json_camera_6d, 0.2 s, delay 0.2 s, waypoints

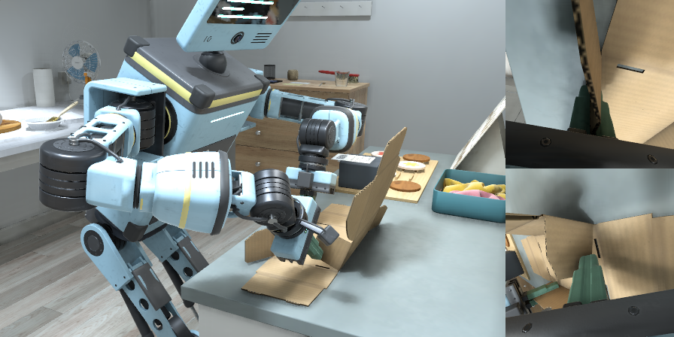R 119 160 955, 44 54 71, -34 84 -43, 0. L 119 124 1167, -16 99 -5, 89 12 -44, 3. Base. Camera 447, 1 -96 -27
{"right": {"position": [0.119, 0.160, 0.955], "rotation": [0.832, 0.055, -0.553, -0.340, 0.837, -0.428], "gripper": 0.000}, "left": {"position": [0.119, 0.124, 1.167], "rotation": [0.425, 0.110, 0.898, 0.891, 0.122, -0.437], "gripper": 0.003}, "base": [0.000, 0.000, 0.000]}

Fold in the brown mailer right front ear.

{"right": {"position": [0.117, 0.172, 0.941], "rotation": [0.865, 0.103, -0.491, -0.323, 0.863, -0.388], "gripper": 0.000}, "left": {"position": [0.118, 0.127, 1.168], "rotation": [0.435, 0.113, 0.893, 0.885, 0.128, -0.447], "gripper": 0.000}, "base": [0.000, 0.000, 0.000]}
